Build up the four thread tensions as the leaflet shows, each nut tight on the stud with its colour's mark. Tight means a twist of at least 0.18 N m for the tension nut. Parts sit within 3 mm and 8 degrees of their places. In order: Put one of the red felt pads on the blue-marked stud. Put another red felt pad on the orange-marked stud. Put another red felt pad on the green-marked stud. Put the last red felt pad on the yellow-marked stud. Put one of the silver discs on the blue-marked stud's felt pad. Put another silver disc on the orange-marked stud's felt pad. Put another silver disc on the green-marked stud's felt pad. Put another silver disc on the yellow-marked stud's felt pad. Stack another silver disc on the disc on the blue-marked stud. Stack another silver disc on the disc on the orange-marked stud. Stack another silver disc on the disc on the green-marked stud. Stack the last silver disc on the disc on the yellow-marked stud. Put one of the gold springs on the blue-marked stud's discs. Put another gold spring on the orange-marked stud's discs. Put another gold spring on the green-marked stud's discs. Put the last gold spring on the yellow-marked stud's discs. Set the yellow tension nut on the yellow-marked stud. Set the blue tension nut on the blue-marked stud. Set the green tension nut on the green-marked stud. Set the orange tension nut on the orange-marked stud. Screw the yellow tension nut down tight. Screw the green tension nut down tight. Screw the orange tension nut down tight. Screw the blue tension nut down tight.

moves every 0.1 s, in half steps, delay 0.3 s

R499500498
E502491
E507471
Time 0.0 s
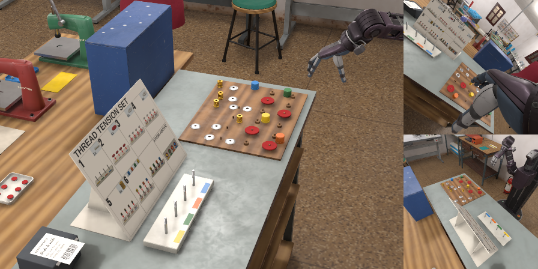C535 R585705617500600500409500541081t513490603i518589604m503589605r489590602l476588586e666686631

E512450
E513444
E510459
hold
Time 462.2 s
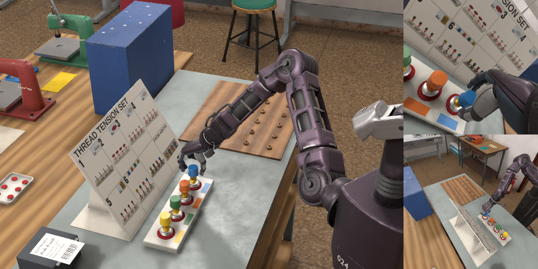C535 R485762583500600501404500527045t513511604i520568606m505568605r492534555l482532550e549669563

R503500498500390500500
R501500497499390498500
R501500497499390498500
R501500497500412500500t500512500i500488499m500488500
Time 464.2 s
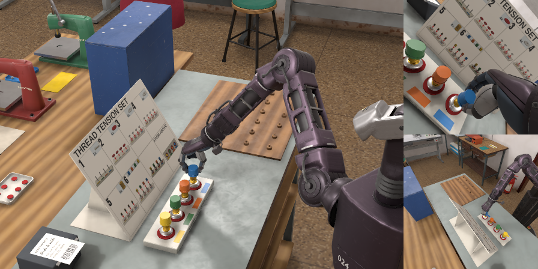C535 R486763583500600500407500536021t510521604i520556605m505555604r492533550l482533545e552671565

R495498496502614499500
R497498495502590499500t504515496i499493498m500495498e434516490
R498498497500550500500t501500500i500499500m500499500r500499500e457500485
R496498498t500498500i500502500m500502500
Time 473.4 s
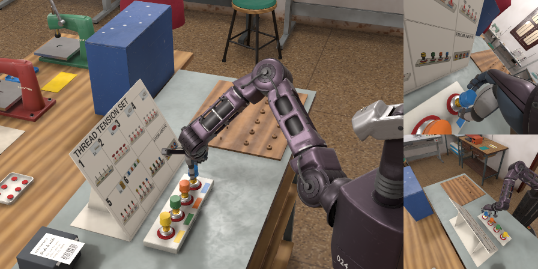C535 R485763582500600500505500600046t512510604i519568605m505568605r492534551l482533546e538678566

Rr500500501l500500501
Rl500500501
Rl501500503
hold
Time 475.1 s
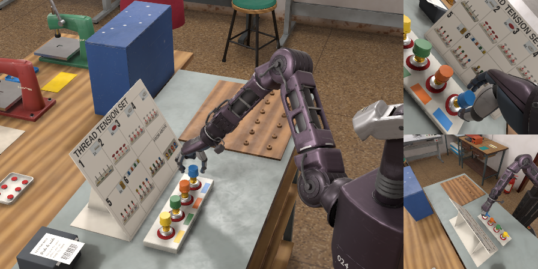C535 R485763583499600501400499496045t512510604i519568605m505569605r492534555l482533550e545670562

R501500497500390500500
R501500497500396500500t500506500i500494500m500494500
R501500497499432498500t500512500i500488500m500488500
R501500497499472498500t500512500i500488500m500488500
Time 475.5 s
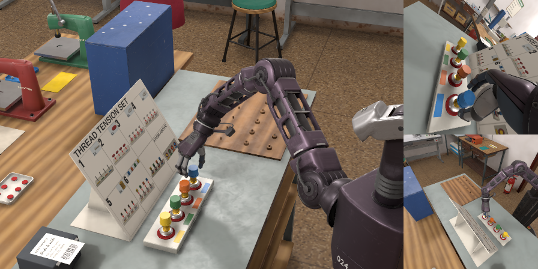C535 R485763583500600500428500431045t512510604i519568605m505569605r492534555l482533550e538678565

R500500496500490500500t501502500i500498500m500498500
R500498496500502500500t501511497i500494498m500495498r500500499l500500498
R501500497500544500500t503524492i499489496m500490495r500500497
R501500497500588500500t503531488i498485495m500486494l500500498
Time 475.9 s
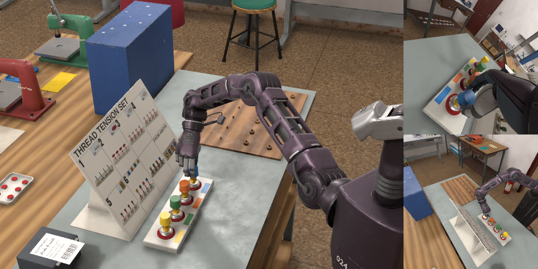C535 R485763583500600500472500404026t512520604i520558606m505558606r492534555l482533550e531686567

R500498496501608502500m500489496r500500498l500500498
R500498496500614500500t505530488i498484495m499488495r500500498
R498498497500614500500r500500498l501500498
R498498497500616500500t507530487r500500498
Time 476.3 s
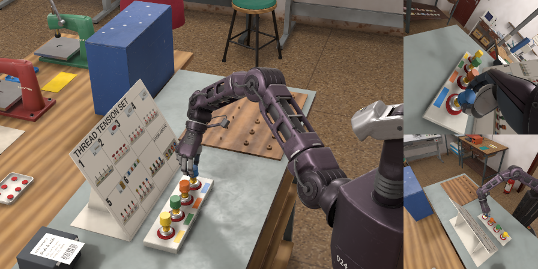C535 R485763583500600500445500416022t511522604i520557605m505555604r492534553l482533548e535681566

R498498497501614502500i498486495r499500498l500500498
R498498497500612500500
R498498497500614500500t508530488m500490496r500500498l500500498e548522526
R498498497500614500500t508529489i497487496r500501498l500501498
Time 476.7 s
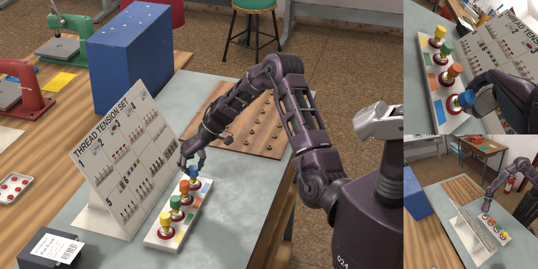C535 R485763583500600500401500485021t510522604i520555605m504555604r492534551l483533546e545670563

R497498495500612500500t508528489
R497498495500612500500t507527490m500491497
R497498495502614499500t506526491i498487496r500501499l500501499
R497498495502606499500t504519494i499490497m500493498e426522493
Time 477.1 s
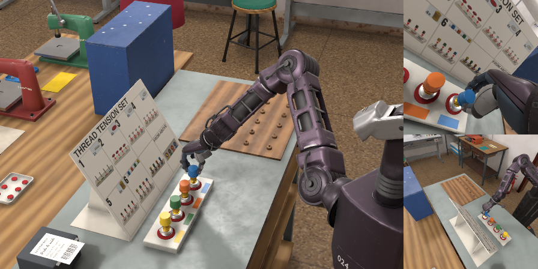C535 R486763583500600500422500563021t511522604i521556605m504555604r492534548l482534544e554673567

R495500496500568500500t501507498i500496499m500498499
R496500498501530502500t500499500i500501500m500501500r500499501l500499501
Rt501497500i500503500m500503500
Rt502495500i499505500m500504500
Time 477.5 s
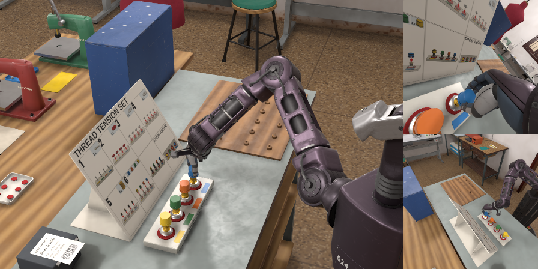C535 R486763583501600500498500600022t511522604i520557605m504555605r492535547l482535543e540678566

Rt502488500i500511500m500513500r500500503l501499502
Rt501491500i500508500m501510500r500500503l501499504
R501498497t501495500r500501504
R501498497500492500500r500500504
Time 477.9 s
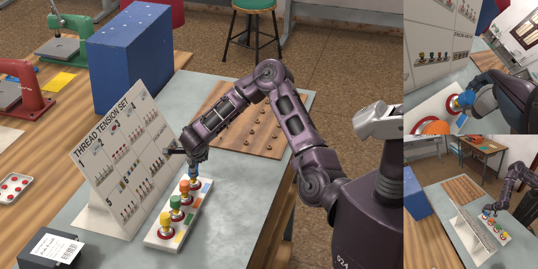C535 R486763583500600500505500600028t511518604i520560605m504558605r492534548l481534544e539679566

R501498497500454500500r500499504l500499502
R501498497500414500500l500500501
R501498497500394500500l500500502
R502498499500388500500
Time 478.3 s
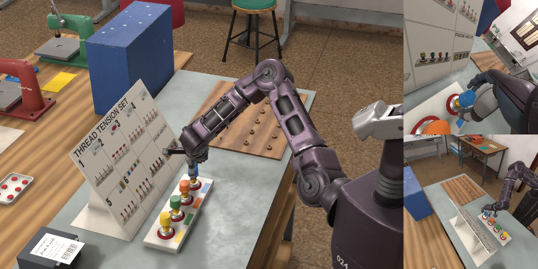C535 R486763583500600500503500600045t513510604i520568605m505568605r492534553l482533547e540679566

R501500497500386500500
R501500497500386500500
R499498498500388500500
R497496499501388502500e444484476
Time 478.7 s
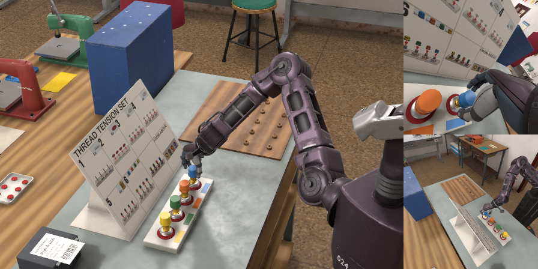C535 R485763583500600500437500578045t513510604i520568605m505568605r492533555l482533549e551674567

R498498497498388501500
R502500496499388498500
R503500498499388498500
R502500499500388500500
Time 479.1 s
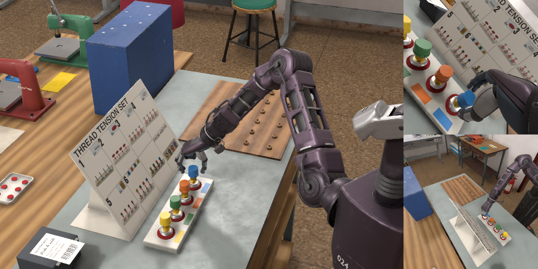C535 R485763583500600501400500506045t513510604i520568605m505568605r492533555l482533550e547669563

R501500497500388500500
R501500497499398498500t500507500i500494500m500495500
R501500497499434498500t500513500i500488500m500489500
R500500496500470500500i500488500m500489500
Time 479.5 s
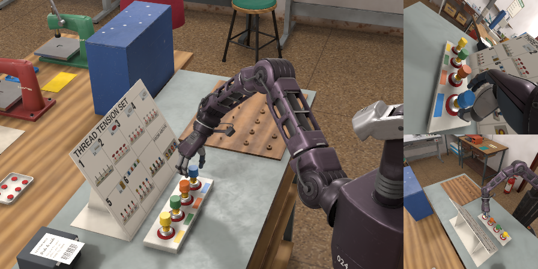C535 R485763583500600500428500430045t513510604i520568605m505568605r492533555l482533550e538678565

R500500496500490500500t500502500i500499500m500499500
R501500497500502500500t501510498i499497499m500497499r500501499l500500499
R498500497500544500500t502522493i499491497m500492497r500500498l500500498
R498498497500588500500t503530488i498486495m499487495r500500497l501500498
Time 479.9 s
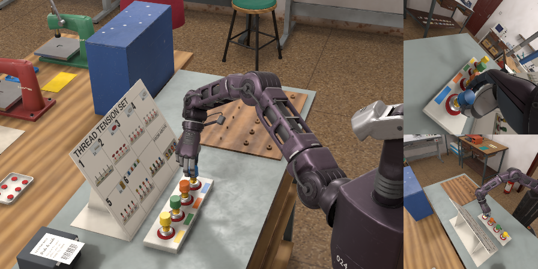C535 R485763583500600500472500404027t513519604i520558605m505559605r492533555l482533550e531686567

R500498496500608500500m499490496l501501498
R500498496500614500500t503530488i498484495m500488496r500500498l501501498
R497496495501614502500r500500498l500500498
R495496496501614502500r500500498l500500498
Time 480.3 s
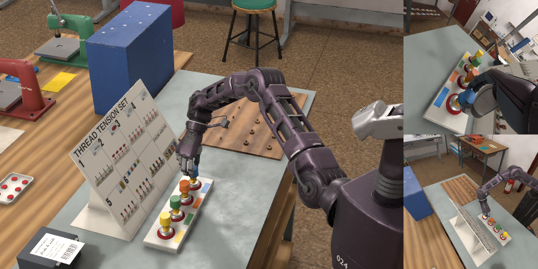C535 R485763583500600500445500416022t513522604i520557605m505556604r492534553l482533548e535681566

R496498498500614500500t506531487i497486495r500500498l500500498
R498498497500614500500t507530488i497488496r500500498
R498498497500614500500t507528489m499490496r500501498l500501498e553526528
R498498497500612500500t507527490i498489497m499491496
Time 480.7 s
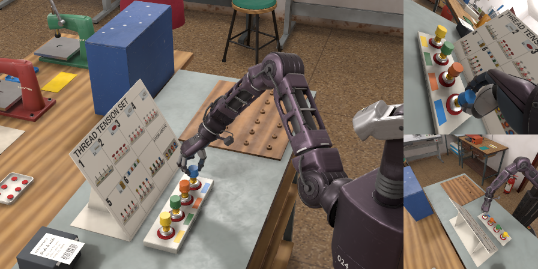C535 R486763583500600500400500494021t510521604i521555605m505556604r492533551l482533545e547669563

R498498497500616500500t506526490
R498498497500614500500t506525491r499501499l500501499
R498498497500612500500
R498498497502606499500t504519494i498492497m501494497e425518491
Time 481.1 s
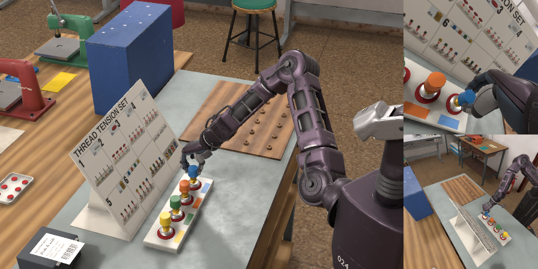C535 R486763583500600500422500562021t511522604i521555605m504556604r492534548l482534543e554674567

R498500497502572499500t501506498i499497499m500498499r501500500e441506486
R498500497503530501500t500499500i500501500m500501500r501499501l500499501
R499498498501508502500t501497500i500503500m500503500
Rt501495500i500505500m500504500
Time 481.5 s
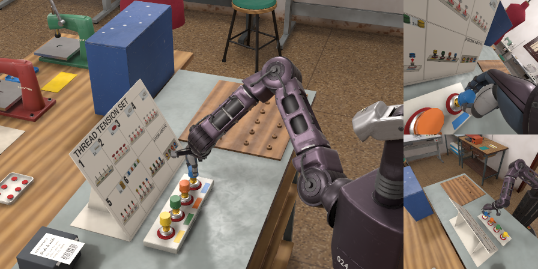C535 R486763583500600499491501600022t512522604i521556605m504556604r491535548l482535543e542678567

Rt502488500i500512500m500512500r499500503l501499502
Rt501491500i499509500m501509501r499499503l501498503
Rt501495500r500499503l500499504
R501500497500494500500r500500504
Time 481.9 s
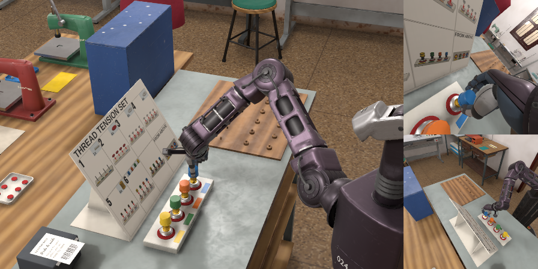C535 R486763583500600500505500600028t511518604i521559605m504559604r492534548l482534543e539678566

R501498497500456500500
R501498497500414500500r500501503l500500501
R503498498500394500500l500500501
R503498498500390500500r500500501l500500501e554478499
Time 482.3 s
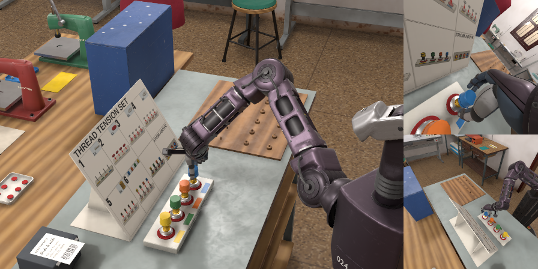C535 R485763583500600500503500600045t513510604i520568605m505568605r492533553l482533547e539678566

R501498497500390500500l501500502
R498500497500390500500
R499498498500388500500
R499498498500390500500
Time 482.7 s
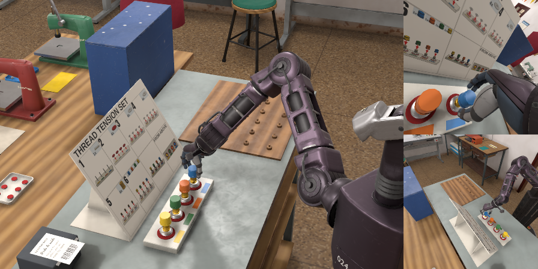C535 R486763583500600500438500578046t513510604i520568605m505568605r492534555l482533549e550673566

R501498497500390500500e456510498
R501500497500390500500
R503500498499390498500
R502500499499392498500
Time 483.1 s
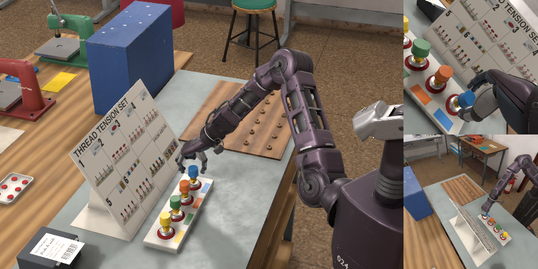C535 R485763583500600501400500509046t513510604i520568605m505568605r492534556l483533550e548669563

R501500497499392498500
R500500496500398500500t500507500i500494500m500494500
R501500497500434500500t500513500i500488500m500488500
R501500497499472498500i500488500m500488500
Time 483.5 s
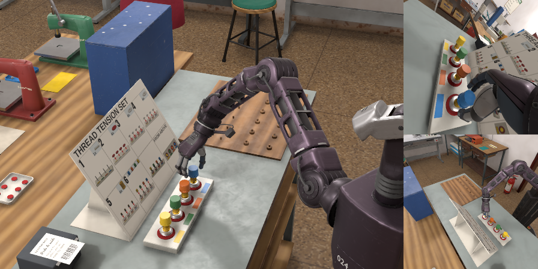C535 R485763583500600501425500434046t513510604i520568605m505568605r492534556l483533550e539677566

R501498497500490500500t500502500i500499500m500499500
R500498496500502500500t501510498i499498499m500497498r500500498l500500499
R500500496500542500500t502522493i499492497m500492496l500500498
R500500496500586500500t503530489i498487496m499487495r500500497
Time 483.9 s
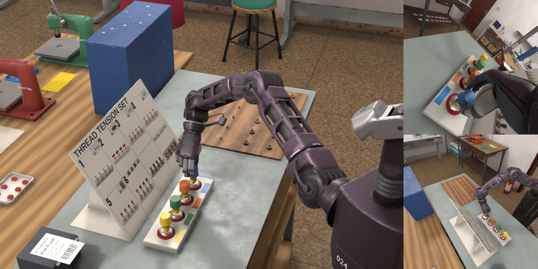C535 R485763583500600500467500406026t513519604i520558605m505558605r492534556l483533550e533686567

R500498496500608500500m499490496l501500498
R500498496500612500500t505530488i498486496m499487495r500500498l501500498
R497498495501614502500r500500498
R497498495501614502500i499486496r500500498l500500498
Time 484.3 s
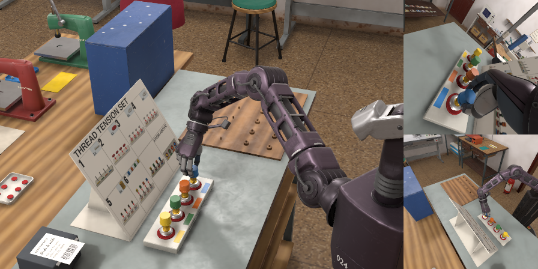C535 R485763583500600500434500425022t511522604i519557604m505556604r492534553l482533548e539678566

R498498497498612501500t505531487m501489496r500500498l500500498
R498498497498612501500
R500498496500612500500r500500498l500500498e539520520
R498498494500612500500
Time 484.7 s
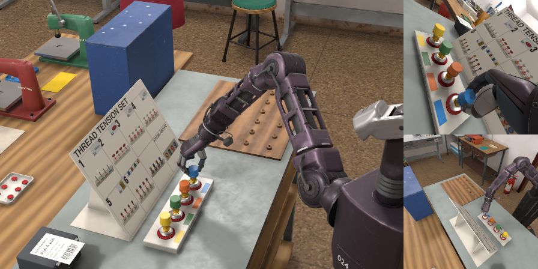C535 R485763583500600501401500487022t512521604i519556604m504554604r492534551l483533546e546671563

R497498495500612500500t506529488i498488496r500501498l500501499
R497498495500612500500t506528489m499489495l500501499
R497500495502614499500t507527490i498489497m499490496
R497500495502604499500t505520494i499492498m499492497
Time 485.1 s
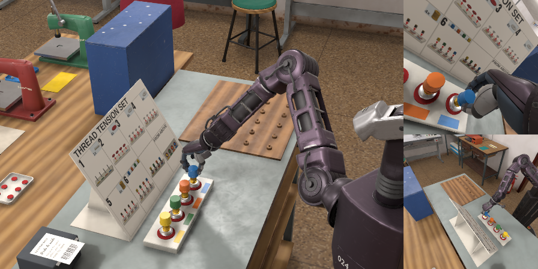C535 R486763583500600500423500564021t511521604i520556605m506555604r492533549l482533544e553673566

R500498496500568500500t502507498i500497499m500497499e452514492
R498500497500530500500t500499500i500501500m501501500
Rt500497500i500503500m501503500
Rt501495500i500505500m501504500
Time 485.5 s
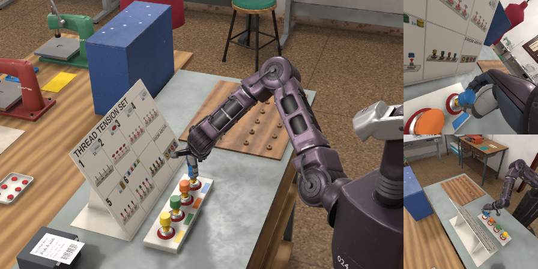C535 R486763583500600500492500600022t510521604i519556605m505556605r492534548l482534543e542679567

Rt502488500i500512500m500511500r500500502l500498502
R501498497t502491500i500508500m500510500r500499505l500499504
Rt502495500i500505500m500506500
R501498497500494500500t501500500m500501500l500500502
